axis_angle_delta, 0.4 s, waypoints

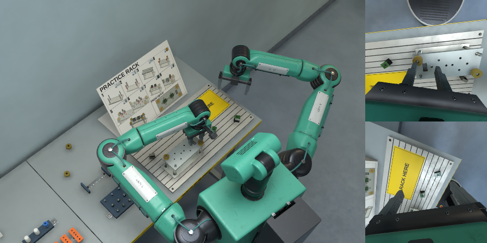R 513 -328 193, 1 1 -100, -76 -65 -1, 110. L 425 -61 120, -1 0 -100, 11 99 0, 42. Base. Camera -268 593 1616, 44 -36 -82, -59 -81 4

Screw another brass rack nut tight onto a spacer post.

right position: 0.0 0.1 0.0; rotation: -0.98 0.19 0.10 0.1
left position: 6.0 13.2 0.3; rotation: 0.01 0.01 1.00 19.6
base: 0.0 0.0 0.0
